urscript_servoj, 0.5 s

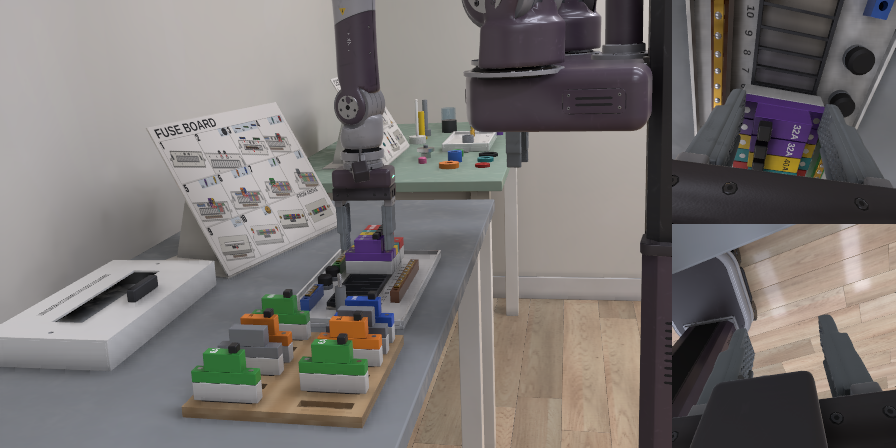R joints 62 28 39 113 -43 0 -19, 186 -426 132, 0 0 -100, 0 -100 0, 58. L joints -26 43 37 101 15 0 -71, 333 56 74, 0 0 -100, 99 15 0, 62. Torso joints 834. Base. Camera -186 1347 427, 40 -89 -22, -92 -39 -6
servoj([1.0857, 0.4847, 0.6892, 1.9732, -0.7583, -0.0039, -0.3242]) # right
rq_move(99) # right
servoj([-0.4517, 0.7434, 0.6465, 1.7562, 0.2701, -0.0014, -1.2401]) # left
rq_move(86) # left
set_torso([0.834])
set_base([0.000, 0.000, 0.0000])

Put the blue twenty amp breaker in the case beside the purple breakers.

servoj([1.0854, 0.4826, 0.6910, 1.9732, -0.7581, -0.0038, -0.3241]) # right
servoj([-0.4133, 0.6753, 0.4885, 1.9840, 0.2306, -0.0035, -1.2388]) # left
